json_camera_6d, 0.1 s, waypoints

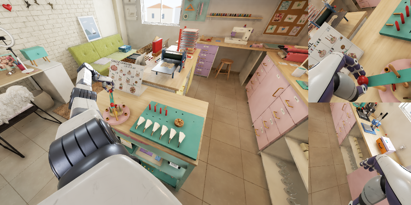R 446 151 276, 0 74 67, 93 -25 28, 96, tips 15 -12 123, 21 106 124, 4 106 125, -13 107 122, -28 104 102. L -346 -98 881, 0 74 67, -77 42 -47, 17, tips 15 -30 124, 24 -62 125, 6 -62 125, -10 -43 56, -22 -41 51. Head 51 42. Camera 719, 0 -74 -67
{"right": {"position": [0.446, 0.151, 0.276], "rotation": [-0.376, -0.621, 0.688, 0.927, -0.254, 0.278], "gripper": 0.096, "thumb": [0.015, -0.012, 0.123], "index": [0.021, 0.106, 0.124], "middle": [0.004, 0.106, 0.125], "ring": [-0.013, 0.107, 0.122], "little": [-0.028, 0.104, 0.102]}, "left": {"position": [-0.346, -0.098, 0.881], "rotation": [0.633, 0.517, -0.576, -0.774, 0.425, -0.470], "gripper": 0.017, "thumb": [0.015, -0.030, 0.124], "index": [0.024, -0.062, 0.125], "middle": [0.006, -0.062, 0.125], "ring": [-0.010, -0.043, 0.056], "little": [-0.022, -0.041, 0.051]}, "head": [0.886, 0.733]}

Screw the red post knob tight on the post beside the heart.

{"right": {"position": [0.446, 0.150, 0.276], "rotation": [-0.376, -0.621, 0.688, 0.927, -0.254, 0.278], "gripper": 0.096, "thumb": [0.015, -0.012, 0.123], "index": [0.021, 0.106, 0.124], "middle": [0.004, 0.106, 0.125], "ring": [-0.013, 0.107, 0.122], "little": [-0.028, 0.104, 0.102]}, "left": {"position": [-0.347, -0.098, 0.882], "rotation": [0.844, 0.357, -0.399, -0.536, 0.566, -0.627], "gripper": 0.027, "thumb": [0.015, -0.025, 0.124], "index": [0.025, -0.067, 0.125], "middle": [0.006, -0.068, 0.125], "ring": [-0.010, -0.043, 0.056], "little": [-0.021, -0.041, 0.051]}, "head": [0.870, 0.734]}
